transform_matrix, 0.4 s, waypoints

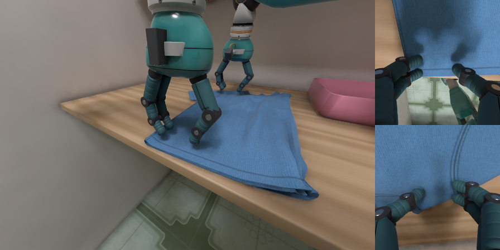R 653 -188 835, 16 -4 -99, 59 81 6, 43, tips 0 -31 145, 12 29 147, -12 30 147. L 370 0 833, 1 2 -100, -59 -81 -3, 44, tips 0 31 145, 12 -30 147, -12 -30 146. Base. Head -3 30. Camera 188 -5 947, 86 -4 -50, -5 -100 0
right matrix: -0.794 0.587 0.156 0.653 0.588 0.807 -0.045 -0.188 -0.152 0.057 -0.987 0.835; gripper: 0.043; thumb: 0.000 -0.031 0.145; index: 0.012 0.029 0.147; middle: -0.012 0.030 0.147
left matrix: 0.808 -0.588 0.013 0.370 -0.588 -0.808 0.022 0.000 -0.002 -0.026 -1.000 0.833; gripper: 0.044; thumb: 0.000 0.031 0.145; index: 0.012 -0.030 0.147; middle: -0.012 -0.030 0.146
base: 0.000 0.000 0.000
head: -0.051 0.525

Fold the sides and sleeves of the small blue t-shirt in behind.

right matrix: -0.802 0.584 0.125 0.654 0.584 0.811 -0.038 -0.187 -0.123 0.042 -0.991 0.818
left matrix: 0.809 -0.588 0.013 0.371 -0.588 -0.808 0.021 0.001 -0.002 -0.025 -1.000 0.817
